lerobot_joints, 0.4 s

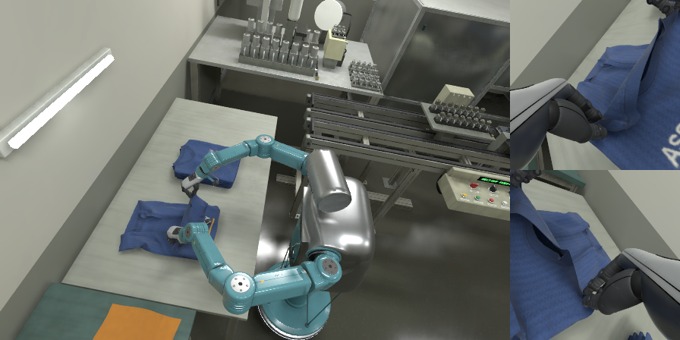R joints 95 28 -84 74 70 -57 24, 674 -123 104, 0 1 -100, 90 43 0, 0, tips 15 38 125, 21 51 126, 3 47 124. L joints 110 31 -106 85 71 -51 49, 648 132 103, -1 -1 -100, -97 26 1, 0, tips 13 -37 126, 21 -51 126, 3 -53 127. Torso joints 223. Base. Camera 378 682 1219, 1 -69 -73, -98 -15 13
{"right_j1.pos": 95.4, "right_j2.pos": 28.4, "right_j3.pos": -83.6, "right_j4.pos": 73.8, "right_j5.pos": 70.3, "right_j6.pos": -57.0, "right_j7.pos": 23.5, "right_grip.pos": 0, "right_thumb_x.pos": 14.7, "right_thumb_y.pos": 38.2, "right_thumb_z.pos": 124.7, "right_index_x.pos": 21.5, "right_index_y.pos": 50.9, "right_index_z.pos": 125.8, "right_middle_x.pos": 2.7, "right_middle_y.pos": 46.9, "right_middle_z.pos": 124.2, "left_j1.pos": 109.8, "left_j2.pos": 31.3, "left_j3.pos": -106.5, "left_j4.pos": 85.4, "left_j5.pos": 70.9, "left_j6.pos": -51.0, "left_j7.pos": 49.5, "left_grip.pos": 0, "left_thumb_x.pos": 12.9, "left_thumb_y.pos": -37.0, "left_thumb_z.pos": 125.6, "left_index_x.pos": 21.3, "left_index_y.pos": -50.6, "left_index_z.pos": 125.7, "left_middle_x.pos": 3.2, "left_middle_y.pos": -53.3, "left_middle_z.pos": 126.8, "t1.pos": 223.1, "forward.pos": 0.0, "left.pos": 0.0, "turn_left.pos": 0.0}

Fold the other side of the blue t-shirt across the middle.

{"right_j1.pos": 95.6, "right_j2.pos": 25.3, "right_j3.pos": -83.5, "right_j4.pos": 68.3, "right_j5.pos": 69.2, "right_j6.pos": -56.8, "right_j7.pos": 24.0, "right_grip.pos": 0, "right_thumb_x.pos": 18.8, "right_thumb_y.pos": 68.2, "right_thumb_z.pos": 110.4, "right_index_x.pos": 18.8, "right_index_y.pos": 30.2, "right_index_z.pos": 115.8, "right_middle_x.pos": 4.7, "right_middle_y.pos": 39.8, "right_middle_z.pos": 120.1, "left_j1.pos": 108.8, "left_j2.pos": 28.8, "left_j3.pos": -106.2, "left_j4.pos": 80.8, "left_j5.pos": 69.8, "left_j6.pos": -51.6, "left_j7.pos": 51.2, "left_grip.pos": 0, "left_thumb_x.pos": 18.5, "left_thumb_y.pos": -72.0, "left_thumb_z.pos": 109.7, "left_index_x.pos": 18.3, "left_index_y.pos": -30.4, "left_index_z.pos": 116.3, "left_middle_x.pos": 4.8, "left_middle_y.pos": -40.4, "left_middle_z.pos": 120.2, "t1.pos": 223.1, "forward.pos": 0.1, "left.pos": 0.0, "turn_left.pos": 0.0}
